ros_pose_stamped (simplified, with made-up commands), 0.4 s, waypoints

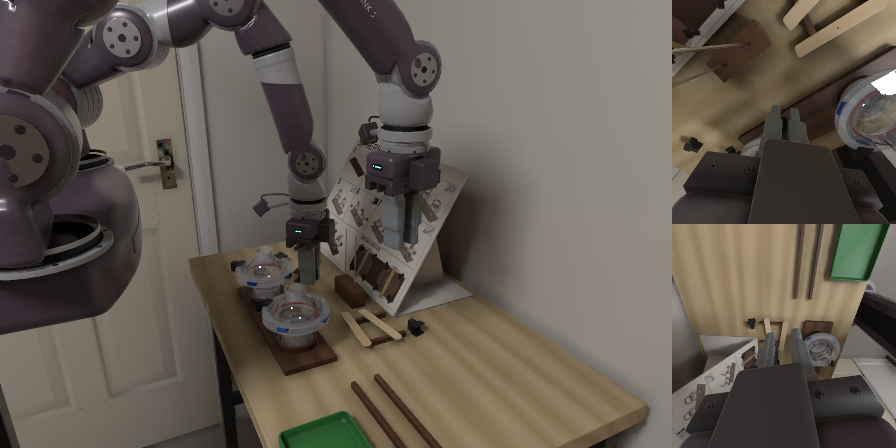R 486 -175 232, 1 0 -100, -96 -27 -1, 20. L 432 58 75, 0 0 -100, -69 -73 0, 11. Base. Camera 161 -704 483, 37 86 -35, 92 -40 -1
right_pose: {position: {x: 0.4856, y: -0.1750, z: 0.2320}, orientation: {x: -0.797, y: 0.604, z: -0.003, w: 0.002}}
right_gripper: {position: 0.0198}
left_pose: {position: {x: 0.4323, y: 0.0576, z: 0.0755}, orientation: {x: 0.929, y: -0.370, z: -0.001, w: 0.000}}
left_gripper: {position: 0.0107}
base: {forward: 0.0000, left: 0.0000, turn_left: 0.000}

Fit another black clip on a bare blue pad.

right_pose: {position: {x: 0.4849, y: -0.1752, z: 0.2322}, orientation: {x: -0.797, y: 0.604, z: -0.003, w: 0.001}}
left_pose: {position: {x: 0.4261, y: 0.0623, z: 0.0750}, orientation: {x: 0.929, y: -0.370, z: -0.001, w: -0.001}}
left_gripper: {position: 0.0000}
base: {forward: 0.0000, left: 0.0001, turn_left: 0.000}
